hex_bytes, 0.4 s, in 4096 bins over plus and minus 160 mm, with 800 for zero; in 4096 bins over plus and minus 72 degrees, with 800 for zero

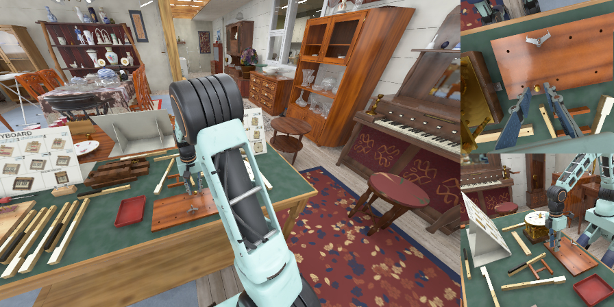R -168 558 494, 0 100 0, -93 0 -37, 34. Base. Camera 603, 0 58 81, 100 0 0

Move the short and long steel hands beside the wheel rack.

8037FE6137FF7FC80EC0F800800800
